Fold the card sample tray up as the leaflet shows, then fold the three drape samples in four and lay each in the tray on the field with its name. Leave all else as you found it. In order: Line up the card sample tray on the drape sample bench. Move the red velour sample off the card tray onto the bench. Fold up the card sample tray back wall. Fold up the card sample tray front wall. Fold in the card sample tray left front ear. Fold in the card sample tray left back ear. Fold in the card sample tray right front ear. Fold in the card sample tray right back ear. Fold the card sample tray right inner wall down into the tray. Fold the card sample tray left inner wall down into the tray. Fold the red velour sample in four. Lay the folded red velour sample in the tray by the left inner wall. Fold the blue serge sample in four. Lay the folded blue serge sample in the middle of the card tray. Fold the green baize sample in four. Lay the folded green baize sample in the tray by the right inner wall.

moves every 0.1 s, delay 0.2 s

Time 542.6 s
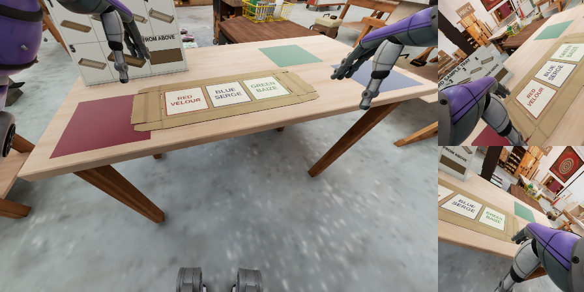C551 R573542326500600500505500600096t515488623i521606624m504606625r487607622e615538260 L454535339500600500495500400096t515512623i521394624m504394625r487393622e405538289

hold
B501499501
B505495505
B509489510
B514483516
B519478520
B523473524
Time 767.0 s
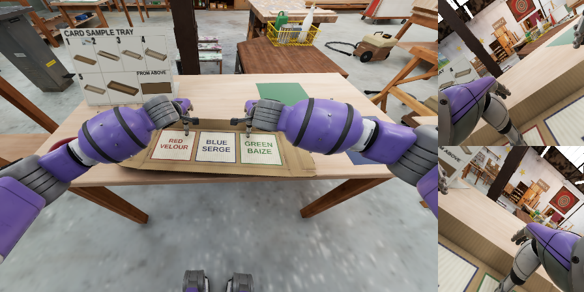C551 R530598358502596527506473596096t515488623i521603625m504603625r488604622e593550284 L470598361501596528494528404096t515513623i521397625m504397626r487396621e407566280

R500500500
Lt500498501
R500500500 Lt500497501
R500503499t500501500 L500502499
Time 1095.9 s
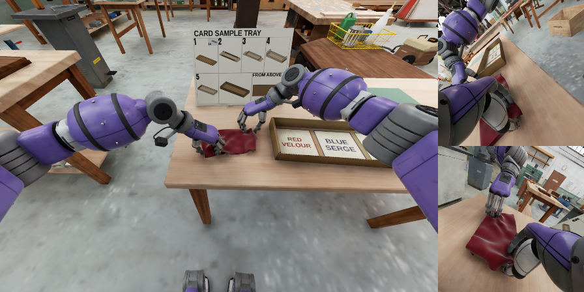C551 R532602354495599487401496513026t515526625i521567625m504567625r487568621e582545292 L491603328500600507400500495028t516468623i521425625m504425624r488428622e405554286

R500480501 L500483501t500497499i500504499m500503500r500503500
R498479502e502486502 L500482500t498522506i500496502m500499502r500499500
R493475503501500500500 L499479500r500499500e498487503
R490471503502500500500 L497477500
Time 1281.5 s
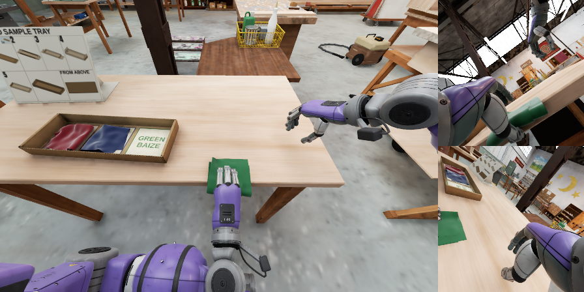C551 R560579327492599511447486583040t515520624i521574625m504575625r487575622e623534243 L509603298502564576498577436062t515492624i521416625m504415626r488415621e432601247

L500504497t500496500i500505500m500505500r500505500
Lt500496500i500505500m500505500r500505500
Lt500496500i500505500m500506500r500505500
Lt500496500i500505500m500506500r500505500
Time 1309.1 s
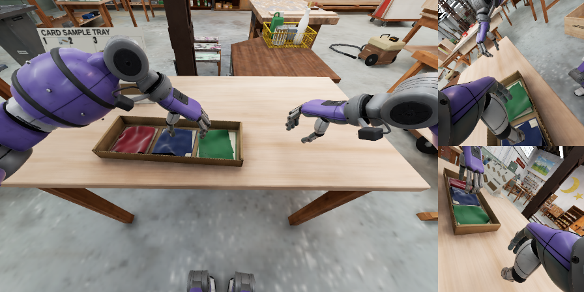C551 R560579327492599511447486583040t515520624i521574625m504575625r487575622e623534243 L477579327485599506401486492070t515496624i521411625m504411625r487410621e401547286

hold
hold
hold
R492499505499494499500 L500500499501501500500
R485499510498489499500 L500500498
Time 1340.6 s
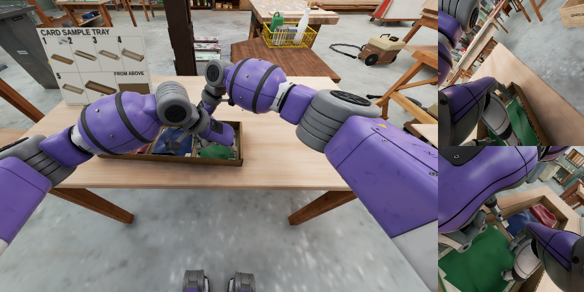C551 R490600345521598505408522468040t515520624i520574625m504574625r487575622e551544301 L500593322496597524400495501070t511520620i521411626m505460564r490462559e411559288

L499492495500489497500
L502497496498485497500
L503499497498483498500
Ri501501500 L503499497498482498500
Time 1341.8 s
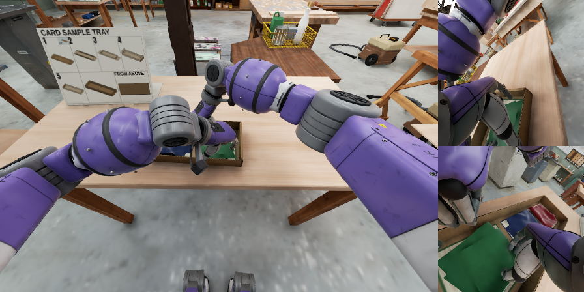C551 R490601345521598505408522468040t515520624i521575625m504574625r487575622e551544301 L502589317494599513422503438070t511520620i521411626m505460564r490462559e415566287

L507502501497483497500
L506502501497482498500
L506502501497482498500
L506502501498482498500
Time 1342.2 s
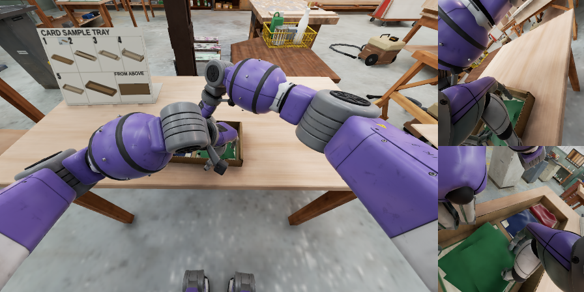C551 R490601345521598505408522468040t515520624i521575625m504574625r487575622e551544301 L504590317495600508437503422070t511520620i521411626m505460564r490462559e420569287

L506502501498483497500
Ri499500500 L506502501497483497500
L506502501497482497500
L505501501498483498500
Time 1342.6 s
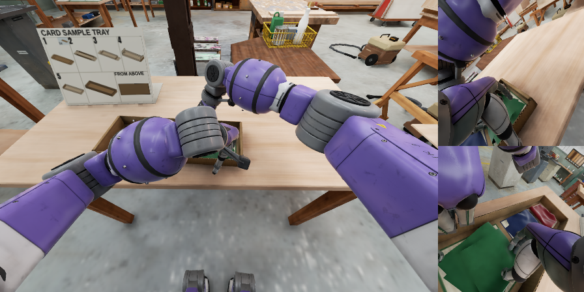C551 R490601345521598505408522468040t515520624i521575625m504574625r487575622e551544301 L507590317498600503459502409070t511520620i521411626m505460564r490462559e427572288

L504501500499489499500
hold
Rm500503500
hold
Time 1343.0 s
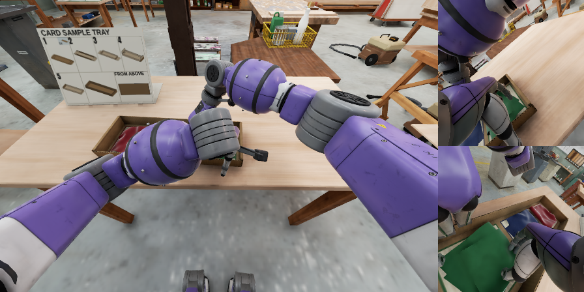C551 R490601345521598505408522468040t515520624i520574625m504574625r487575622e551544301 L509591317500600500478500402070t511520620i521411626m505460564r490462559e435575289

Ri501500501
hold
Li499500501m500500507
Rm500502501 Lm501500507
Li500499500m501499507
Li500496500m500499508
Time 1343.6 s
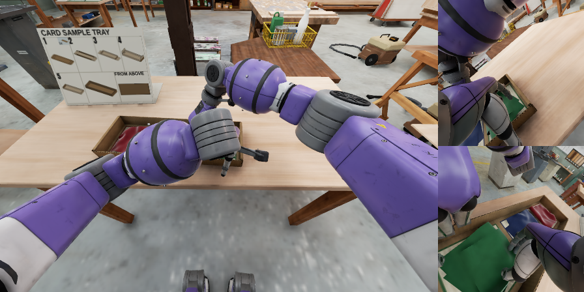C551 R490601345521598505408522468040t515520624i521574626m504575625r487575622e551544301 L509591317500600500478500403070t511520620i521411626m505460566r490462559e435575289

Rm500502501 Lm500498508
Ri500501499 Lm500498508
Li500497500m500497508
Rm500502501 Li500497500m499497508
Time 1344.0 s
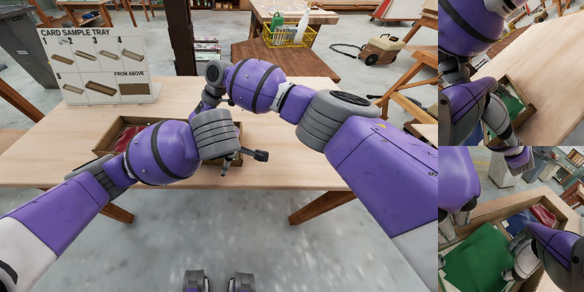C551 R490601345521598505408522468040t515520624i521574626m504575625r487575622e551544301 L509591317500600500478500403072t511520620i520407626m506459578r490462559e435575289

Li500497500m499496508
Li500496499m500498506
Rm500502501 Li500496499m500499505
Li500496499m500500504
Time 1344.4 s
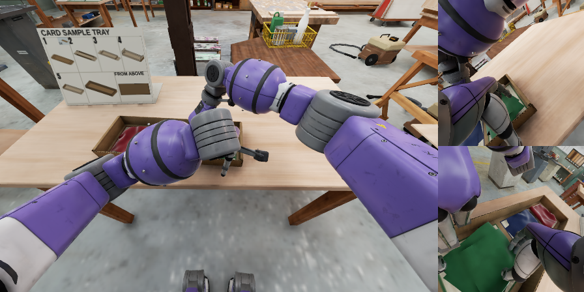C551 R490601345521598505408522468040t515520624i521574625m504575625r487575622e551544301 L509591317500600500478500403076t511520620i520403626m505455587r490462559e435575289

Li500498500m500500504
Ri500501501 L499502501499502500500i500499500m500500504
L498506501499505500500i500497499m500500504
L496510502500507500500m500500504
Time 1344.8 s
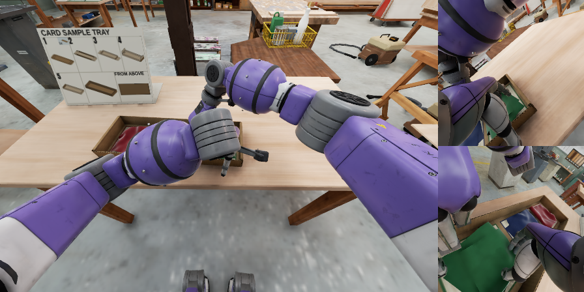C551 R490601345521598505408522468040t515520624i521574625m504574625r487575622e551544301 L509591317500600500478500403078t511520620i521398625m505455593r490462559e435575289

L495511502500508500500m500500504e484499496
L495511502500508500500m500500504e483498496
L496510502500508500500m500499504
L497510502500507499500m500499504
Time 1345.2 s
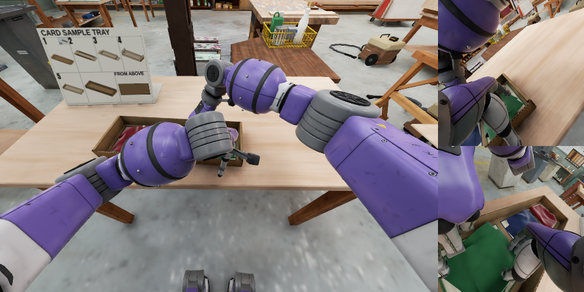C551 R490601345521598505408522468040t515520624i521574626m504574625r487575622e551544301 L507595317500600500468500405078t511520620i520398626m505455599r490462559e429575287

L498509503500505499500m499499504
L499508503500503500500m499499504
L499507502500502500500m500499504
L499505501500502500500m500499504
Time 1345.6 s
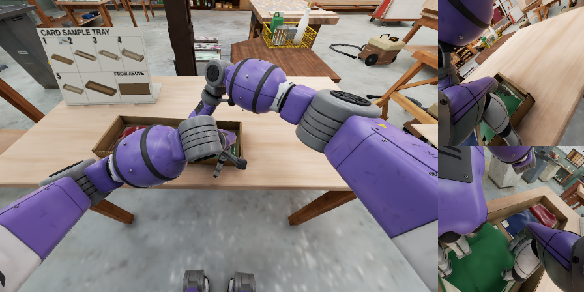C551 R490601345521598505408522468040t515520624i521574626m504575625r487575622e552544301 L506599318500600500459500409079t511520620i520398625m505454605r490462559e425575285

L499503501m500499504
Lm500499504
Rm499501501 Lm500498504
L500500500m500498504
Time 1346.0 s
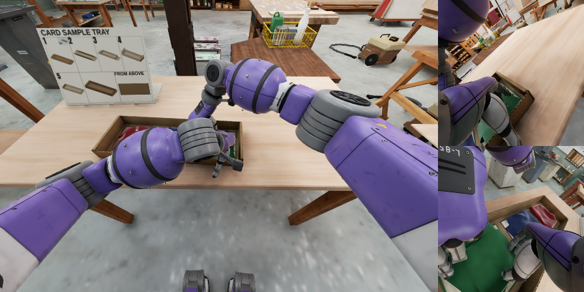C551 R490601345521598505408522468040t515520624i521574626m504575625r487575622e551544301 L506600319500600500457500410080t511520620i520398625m505452610r490462559e424575284

Lm500498504
Lm500498504
Ri500501500 Lm500498504
Lm500497503
Rm500502500 Lm500497503
Lm499497503
L501502501m499498503
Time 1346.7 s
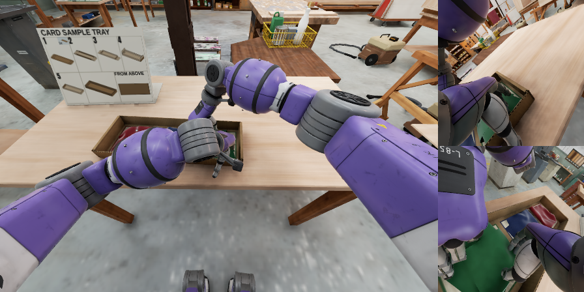C551 R490601345521598505408522468039t515520624i521574625m504574625r487575622e551544301 L506600319500600500457500410083t511520620i521398625m505446619r490462559e424575284

Ri500501500m501502501 L501503501m500498503
L502503501m500498503
L502503501m500498503
L501503501
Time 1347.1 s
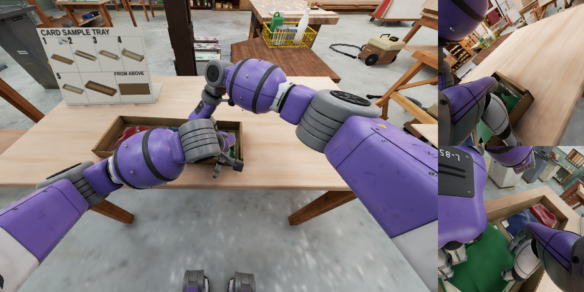C551 R490601345521598505408522468040t515520624i521574625m504574625r487575622e551544301 L506601319500600500457500409084t511519620i521397625m504443624r490462559e424576284

L500503500
L500503500
Rm500502501 L501504500
Ri500501500 L500504500
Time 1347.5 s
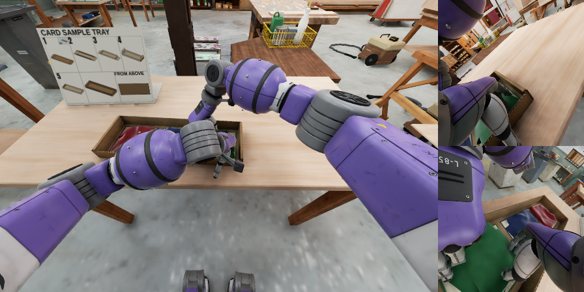C551 R490601345521598505408522468040t515520624i521574625m504574625r487575622e551544301 L506602319500600500457500410085t511520620i521397625m504442626r490462559e424576284

L500504500m500499500
hold
Rm499502501
hold
hold
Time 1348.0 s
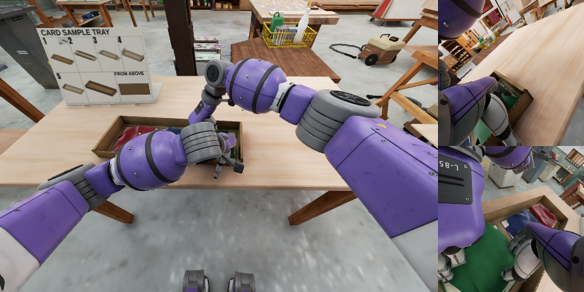C551 R490601345521598505408522468040t515520624i521574625m504574625r487575622e551544301 L507603319500600500457500410085t511520620i521397625m504443624r490462559e424576284

Li501495498
Li501502501
hold
hold
Rm500502500 Li501503501
Li501504501
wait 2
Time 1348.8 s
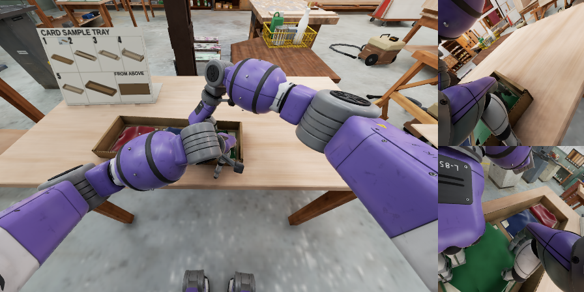C551 R490601345521598505408522468040t515520624i521574625m504574625r487575622e551544301 L507603319500600500457501409084t511520620i521398625m504443624r490462559e424576284

Rm501502501 Li500505501
Li500506501
Li500506501
Li500507501
Li500507501
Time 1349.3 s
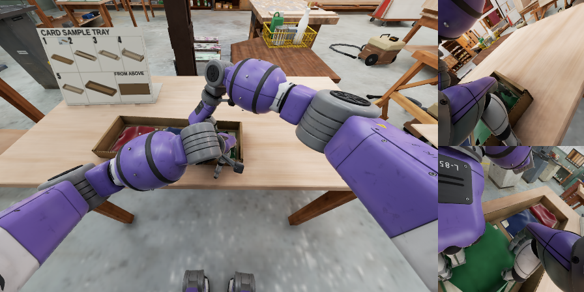C551 R490601345521598505408522468040t515520624i521574625m504575625r487575622e551544301 L507603319501600501457501409083t511520620i522401626m504443624r490462559e424576284

Li500507501
Rm500501501 Li500507501
hold
Rm499502501 Li500506500
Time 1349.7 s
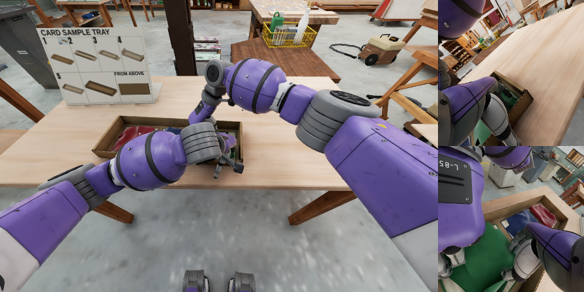C551 R490601345521598505408522468040t515520624i521574625m504575625r487575622e551544301 L507603319501600501457501410081t511520620i522405626m504443624r490462559e424576284

Li500506500
Li500506500
Rm500502501 Li500507500
Li500507500
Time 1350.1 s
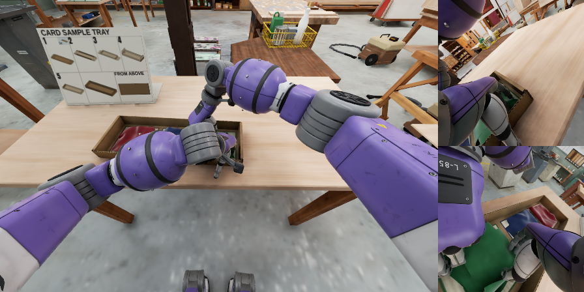C551 R490601345521598505408522468040t515520624i521574625m504574625r487575622e551544301 L507603319501600501457501410079t511520620i522408626m504443624r490462559e424576284

Li500507500
Li500507500
Li500507500
Li500507499
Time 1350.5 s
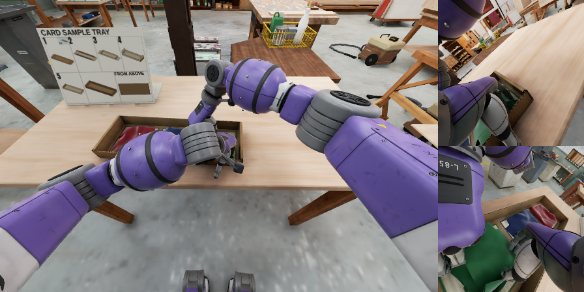C551 R490601345521598505408522468040t515520624i521574625m504574625r487575622e551544301 L507603319501600501457501410077t511520620i521412626m504443624r490462559e424576284

hold
hold
hold
Ri501501501 L499503499
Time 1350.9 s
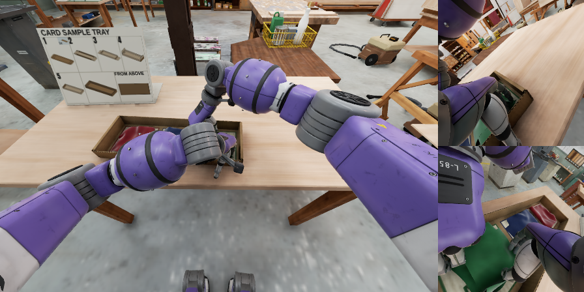C551 R490601345521598505408522468040t515520624i521574625m504574625r487575622e551544301 L507603319501600501457501410074t511520620i521418625m504443624r490462559e424576284

hold
hold
Ri500501500
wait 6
Ri500501500
Rm500502500
hold
hold
hold
R501497501
R501493500500500500500
R504493499500501504500
R507496497498503508500m500499500
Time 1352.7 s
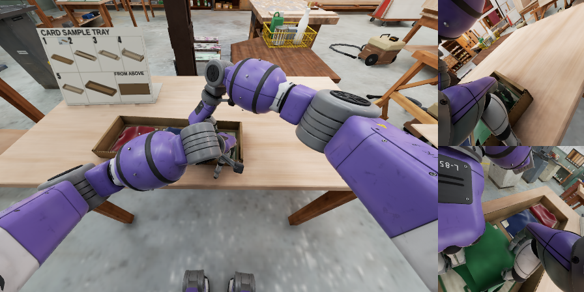C551 R490600345522598505408522468040t515520624i521575626m504575625r487575622e551544301 L507603319500600500457501410074t511520620i521418625m504443624r490462559e424576284

R510499495497504511500i500499500
R509500495497504511500
R508500495498504511500m500499500
R508500495497504511500
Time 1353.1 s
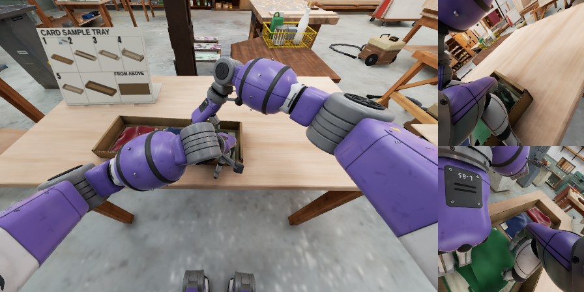C551 R493598343510599502405511472040t515520624i521575626m504575625r487575622e561547299 L507603319500600500457501410074t511520620i521419625m504443624r490462559e424576284

R508499495497504511500
R508500495497503511500
R508500495497503511500
R508501496498504510500
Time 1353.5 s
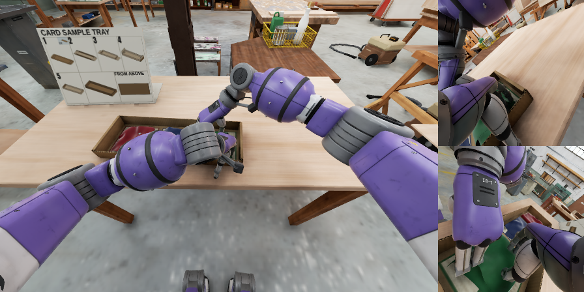C551 R495598341495600499403495477040t515520624i521574626m504574625r487575622e570552295 L507603319501600500457501410074t511520620i521419625m504443624r490462559e424576284

R505502499499503506500
R503504502499501503500
R501504506
R501504506
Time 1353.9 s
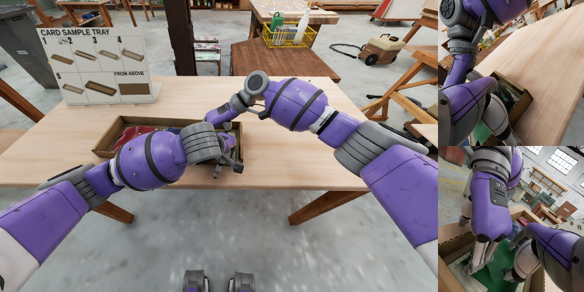C551 R497598340483599497403483481040t515520624i521574626m504574625r487575622e574556292 L507603319500600500457501410074t511520620i521419625m504443624r490462559e424576284

R501503506
R502501507
R502501507
R501501506
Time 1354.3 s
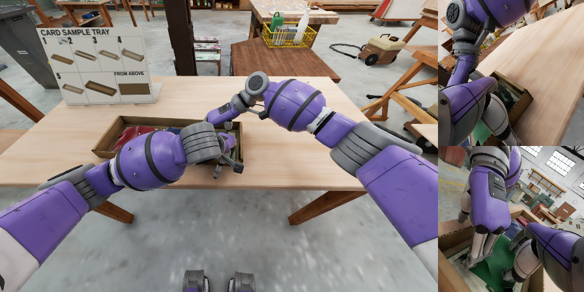C551 R498600342483598496403482481040t515520624i521574626m504574625r487575622e572556293 L507603319500600500457501410074t511520620i521419625m504443624r490462559e424576284

R501500506
R501499507
R501500507
R500500507
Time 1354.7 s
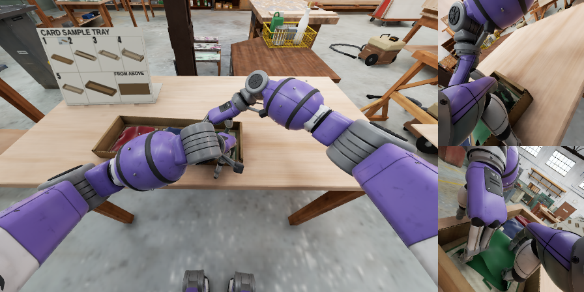C551 R499600345483598496403482481040t515520624i521574626m504574625r487575622e570555294 L507603319500600500457501410074t511520620i521419625m504443624r490462559e424576284

R500500504
hold
hold
hold
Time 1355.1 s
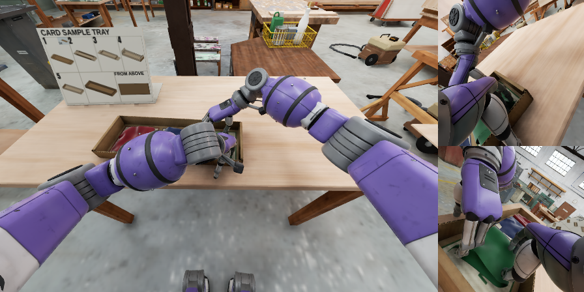C551 R499600347483598496403482481040t515520624i521574626m504574625r487575622e568555295 L507603319500600500457501410074t511520620i521419625m504443624r490462559e424576284

R500502501
R500504502
R501505502500500501500
R502504502
R502505502
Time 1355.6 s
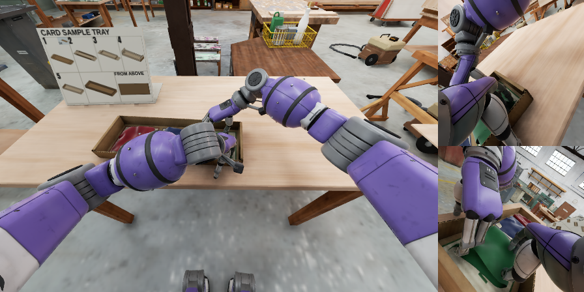C551 R499601347483598496403482481039t515520624i521574626m504574625r487575622e568555295 L507603319500600500457501410074t511520620i521419625m504443624r490462559e424576284

R501506502t499498501
R500506501
Rt498496501
Rt497495501
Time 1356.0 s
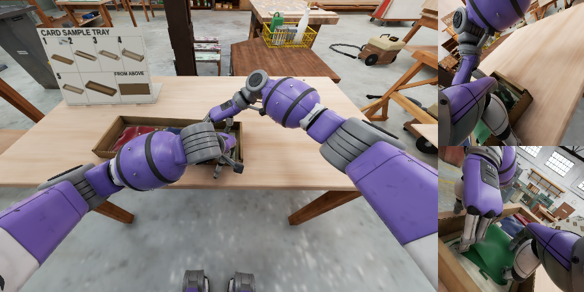C551 R499601348482598497403482481037t517522624i521574626m504574625r487575622e567555295 L507603319500600500457501410074t511520620i521419625m504442624r490462559e424576284

hold
Rt496494501
hold
Rt496494501
hold
Rt495493500
L499499499
Rt495493500 L499496499
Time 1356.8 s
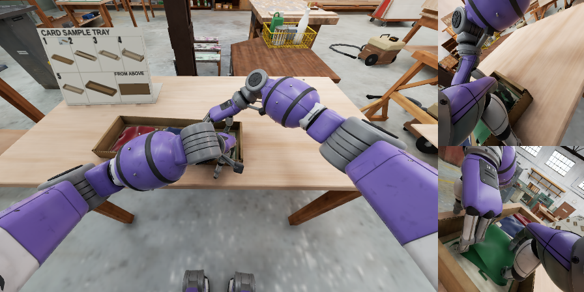C551 R499601348482598497403482481038t516521625i521574626m504574625r487575622e567555295 L507603319500600500457501410074t511520620i521419625m504442624r490462559e424576284

Rt495493501 L499493500
Rt495493501 L499491500
Rt495492501 L499489499
Rt494492500 L500488499
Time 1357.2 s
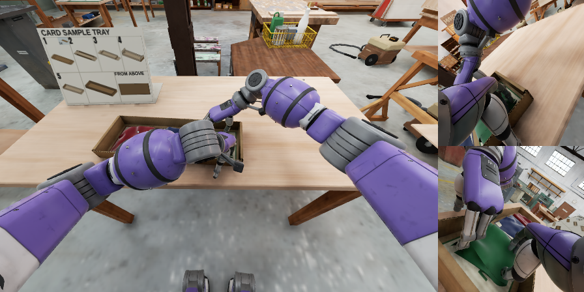C551 R499601348482598497403482481039t516520624i521574626m504574625r487575622e567555295 L506601319500600500457500410074t511520620i521420625m504442625r490462559e424576284

L500487499
L500487499
L500487499
L500488498
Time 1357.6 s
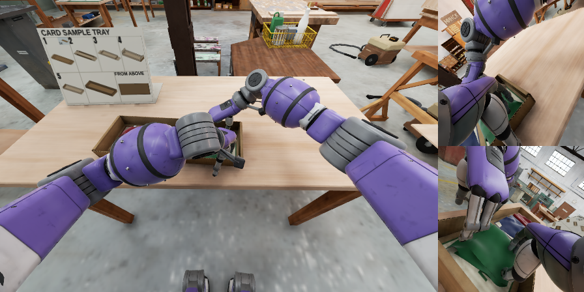C551 R499601348482598497403482481039t515520624i521574626m504574625r487575622e567555295 L506595318500600500457500410074t511520620i521420625m504442625r490462559e425574286

L500488495
Rt495492501 L499489493e501494505
L499493496
hold
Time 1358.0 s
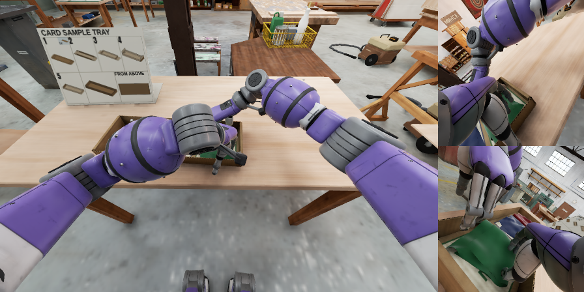C551 R499601348482598497403482481039t515520624i521574626m504574625r487575622e567555295 L506590316500600500457500409074t511520620i521420625m504442625r490462559e426572288

hold
hold
Rt495491500
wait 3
R501507501500500500500e500498501 L501507506
R501507501500500498500e499497501 L501512509
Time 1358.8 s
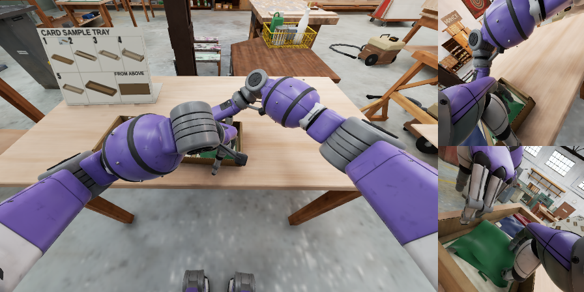C551 R499601348482598497403482481040t515519624i521574626m504574625r487575622e567555295 L506589315500600500457500410074t511520620i521420625m504442625r490462559e426572289

R501507501500500497500t495492500 L500515508
R501506501501499496500 L500514505
R501506500501499496500 L501514504
R500506500501500497500 L502513503
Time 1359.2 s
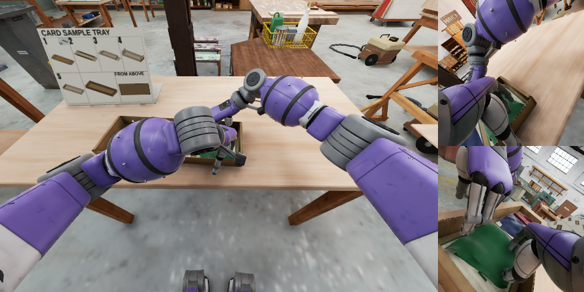C551 R499601348487599497403486481041t514519624i521574626m504574625r487575622e567553296 L506594318500600500457500410074t511520620i521420625m504442625r490462559e425573287

R500506501501500497500t498493500 L502514502
R500505501501500496500 L502513502
R501505500500500496500t499494501 L501511502
R501505500500500496500t500495501 L500508502
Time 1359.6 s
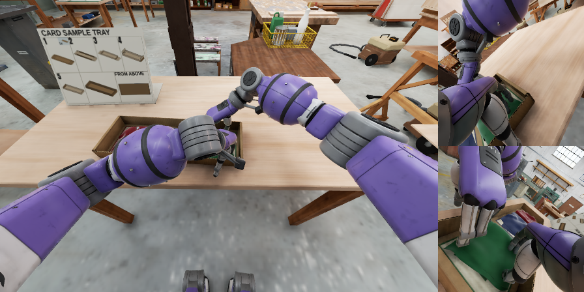C551 R499602348492600499402492481042t512517624i521574626m504574625r487575622e566552296 L507600319500600500457500410074t511520620i521420625m504442625r490462559e425575285

R501505500500500496500t500496501 L500507501
R501505500501500496500t501496501 L500507501
R502504500501501498500t501497500
R504504500500503499500t502497500i500501500 L500503500
